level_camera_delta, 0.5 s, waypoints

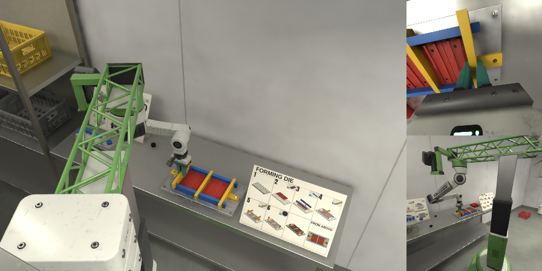R -132 1401 1329, 0 100 -1, -89 0 45, 16. Base. Camera 1475, -1 65 76, 100 1 0

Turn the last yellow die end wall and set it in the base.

R500504501501501500484 B500500500
